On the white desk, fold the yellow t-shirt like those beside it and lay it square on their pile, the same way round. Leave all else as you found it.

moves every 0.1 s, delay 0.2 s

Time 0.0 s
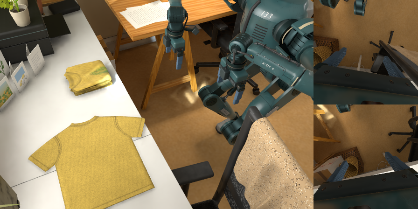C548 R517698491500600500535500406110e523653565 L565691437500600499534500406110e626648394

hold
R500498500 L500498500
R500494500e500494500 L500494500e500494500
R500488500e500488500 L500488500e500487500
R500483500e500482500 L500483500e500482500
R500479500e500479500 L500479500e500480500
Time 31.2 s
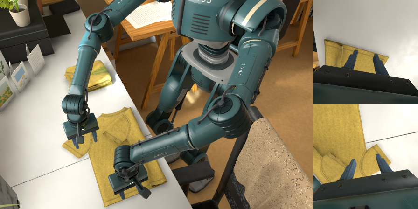C548 R433723396500600500411500454059e446643466 L476723349500600500411500454046e541630356

hold
hold
hold
hold
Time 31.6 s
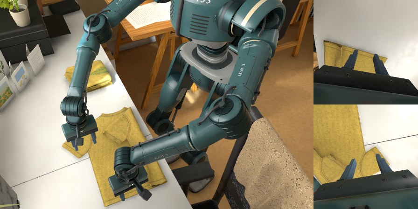C548 R433723396500600500411500454059e445643466 L476723349500600500411500454046e541630356

hold
hold
R498500501 L497500500
R495501501499501500497 L494501500
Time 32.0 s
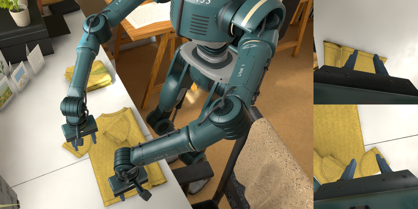C548 R433723396500600500411500454059e446643466 L476723349500600500411500454046e541630356

R493502501498501499500 L490502499500501500500
R491502502498501499495 L488502498500501500497
R489502503498502499500 L485503499500502500500
R489503503497502498496 L485503499
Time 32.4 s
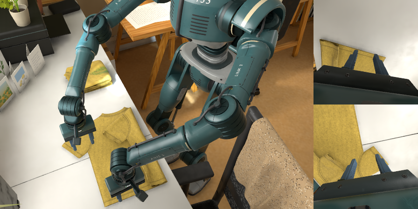C548 R430723396501600498411500455052e445643466 L473723348500600500411500455046e539631357

R489504503496502498500 L484504499500502500500
R489505503496502499494 L484505498500502501496
R490506502497502499500 L485505498500502501500
R491505501497502498497 L488506498499502500500
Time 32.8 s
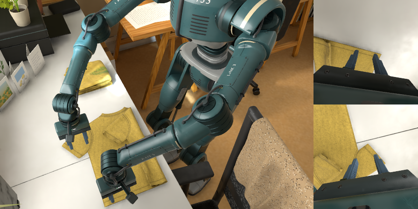C548 R426725398503600493410500457043e443644469 L467725348500600500410501457039e532634362

R493505500497501498500 L490506499499502500500
R494506500497501499500 L492506500500502500500
R497506500498501499500 L494506499
R497507500 L496506499
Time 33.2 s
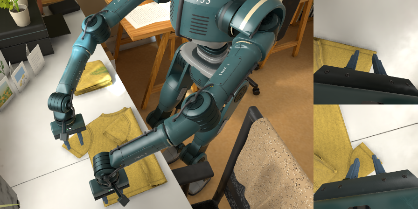C548 R422727398505599488409500459038e443645470 L462727348500600500408500460039e526638367

R498507499 L497507500
R498506500 L497507499
R498505500 L497506500
R499505500 L499505500
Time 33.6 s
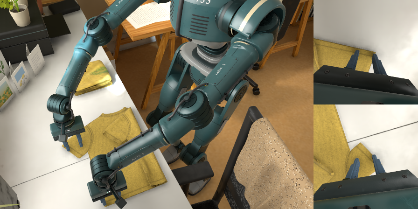C548 R421730398506599487408500460038e445647469 L460730348500600501408500460039e523641372

R500504500 L499504500499500500497
R500504500 L500503499499500500496
L500503499500500500509
hold
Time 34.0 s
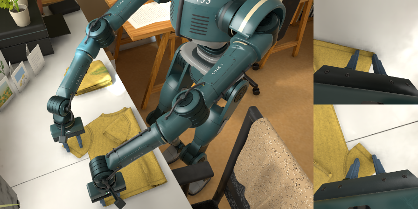C548 R420732398506599487408500460038e447648467 L459732348500600500408500460035e521644375

hold
hold
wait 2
R500502500500500500490 L501503500500500500492
R500502500500500500490
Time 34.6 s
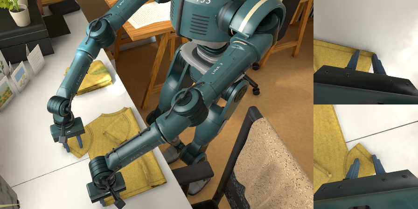C548 R420732398506599487408500460038e447648467 L459732348500600500408500460037e520644376

R500502500500500500490 L500503500500500500490
R500502501500500500503
R500502501500500500497 L500503500500500500503
hold
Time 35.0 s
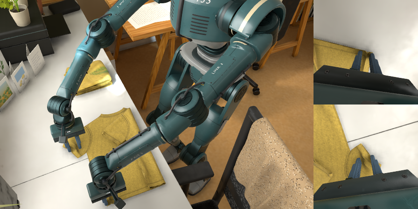C548 R420732398505599487408500460029e447648467 L459732347500600500408500460022e520644376

hold
hold
R500502500501500500492 L501503500500500500492
hold
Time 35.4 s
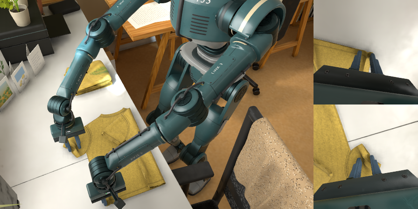C548 R420732398505599487408500460026e447648468 L459732347500600500408500460025e520644376

hold
L500503500
R500502500500500499495 L500503500500500500494
hold
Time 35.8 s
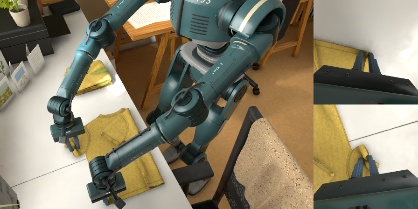C548 R420732398505599487408500460018e447648467 L459732347500600500408500460018e520644376

hold
hold
R500502501500500500495 L500503501500500500495
hold
